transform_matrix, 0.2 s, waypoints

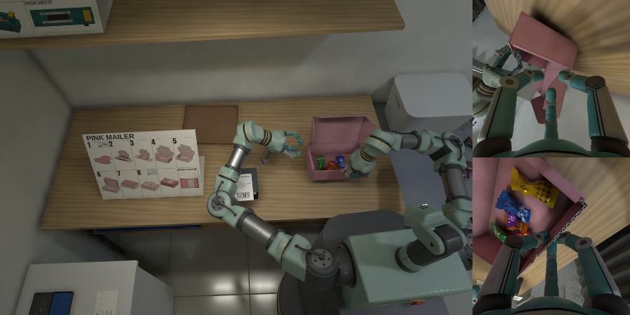R 408 -31 80, 3 11 -99, -100 3 -3, 4, tips 0 -12 145, 6 6 145, -8 6 146. L 527 165 126, -4 -83 -56, 41 49 -77, 28, tips 0 21 146, 19 -11 146, -19 -11 146. Base. Camera -106 439 1192, 50 -2 -86, -11 -99 -4
right matrix: -0.024 -0.999 0.034 0.408 -0.993 0.027 0.112 -0.031 -0.113 -0.031 -0.993 0.080; gripper: 0.004; thumb: 0.000 -0.012 0.145; index: 0.006 0.006 0.145; middle: -0.008 0.006 0.146
left matrix: -0.911 0.411 -0.041 0.527 0.260 0.494 -0.829 0.165 -0.320 -0.766 -0.557 0.126; gripper: 0.028; thumb: 0.000 0.021 0.146; index: 0.019 -0.011 0.146; middle: -0.019 -0.011 0.146
base: 0.000 0.000 0.000

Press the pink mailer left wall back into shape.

right matrix: -0.221 -0.975 -0.030 0.410 -0.934 0.203 0.294 -0.088 -0.281 0.093 -0.955 0.117; gripper: 0.024; thumb: 0.000 -0.025 0.146; index: 0.018 0.012 0.146; middle: -0.019 0.012 0.146
left matrix: -0.935 0.352 -0.049 0.516 0.240 0.524 -0.817 0.160 -0.262 -0.775 -0.575 0.119; gripper: 0.020; thumb: 0.000 0.018 0.147; index: 0.016 -0.009 0.147; middle: -0.016 -0.009 0.147
